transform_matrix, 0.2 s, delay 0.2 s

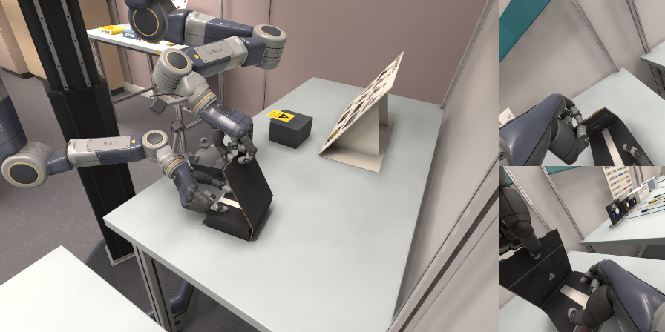R 450 191 51, 59 70 -39, 77 -63 3, 34, tips 17 13 124, 15 81 125, 6 44 74, -10 40 66, -21 39 60. L 476 216 161, 21 13 -97, -83 -50 -25, 0, tips 18 -40 106, 19 -55 108, 7 -45 63, -10 -43 56, -22 -42 51. Base. Camera 904 -74 527, -65 48 -58, 58 82 3
right matrix: 0.222 0.773 0.595 0.450 0.321 -0.634 0.704 0.191 0.921 0.034 -0.389 0.051; gripper: 0.034; thumb: 0.017 0.013 0.124; index: 0.015 0.081 0.125; middle: 0.006 0.044 0.074; ring: -0.010 0.040 0.066; little: -0.021 0.039 0.060
left matrix: 0.517 -0.830 0.212 0.476 -0.856 -0.501 0.127 0.216 0.001 -0.247 -0.969 0.161; gripper: 0.000; thumb: 0.018 -0.040 0.106; index: 0.019 -0.055 0.108; middle: 0.007 -0.045 0.063; ring: -0.010 -0.043 0.056; little: -0.022 -0.042 0.051
base: 0.000 0.000 0.000

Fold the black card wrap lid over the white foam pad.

right matrix: 0.227 0.770 0.597 0.451 0.338 -0.637 0.693 0.190 0.914 0.044 -0.404 0.043; gripper: 0.033; thumb: 0.005 0.014 0.123; index: 0.014 0.081 0.125; little: -0.021 0.039 0.059
left matrix: 0.517 -0.847 0.120 0.493 -0.856 -0.512 0.074 0.227 -0.001 -0.141 -0.990 0.182; thumb: 0.018 -0.041 0.105; index: 0.019 -0.054 0.107; middle: 0.007 -0.044 0.063; ring: -0.011 -0.042 0.056; little: -0.022 -0.041 0.051
